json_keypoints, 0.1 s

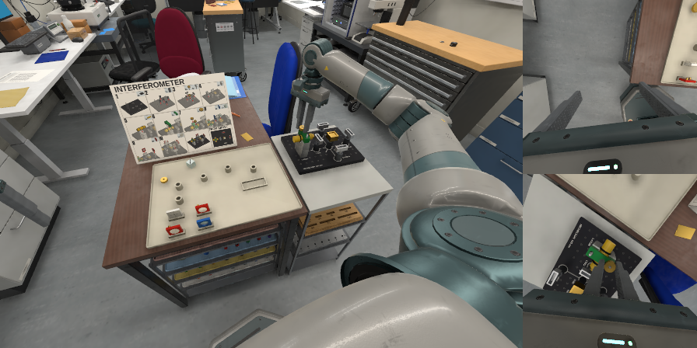R 620 -518 872, 1 1 -100, 98 19 2, 25. L 561 330 937, 0 0 -100, -1 -100 0, 128. Camera 123 -41 1338, 58 -34 -74, -50 -86 0
{"right": {"points": [618.2, -519.5, 991.6, 597.9, -522.5, 871.3, 641.8, -514.1, 872.0]}, "left": {"points": [561.3, 329.9, 1057.2, 560.9, 256.0, 937.2, 561.8, 404.0, 937.3]}}

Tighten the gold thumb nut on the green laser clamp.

{"right": {"points": [618.5, -518.9, 991.5, 600.3, -513.2, 871.3, 639.8, -523.1, 871.7]}, "left": {"points": [561.4, 330.1, 1057.1, 561.0, 256.1, 937.1, 561.9, 404.1, 937.2]}}
